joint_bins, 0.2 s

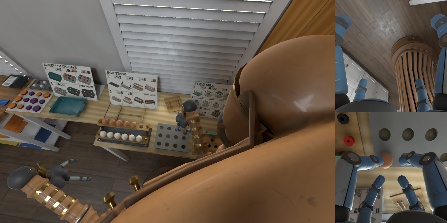R joints 15 -22 6 127 3 -105 -24, 346 -355 99, 1 0 -100, 100 6 1, 51, tips 0 -35 178, 35 0 179, 0 36 179, -35 0 179. L joints -3 -6 27 118 3 -113 127, 434 417 131, 0 0 -100, 86 -50 0, 195, tips 0 110 179, 110 0 179, 0 -110 179, -110 0 179. Torso joints 563. Base. Camera 88 -37 991, 42 -28 -86, -56 -83 0

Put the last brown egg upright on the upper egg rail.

130 128 134 124 130 130 121 67 128 128 128 128 128 128 128 128 128 128 128 128 128 128 128 128 128 128 128 255 128 128 128 128 128 128 128 128 128 128 128 128 128 128 128 128
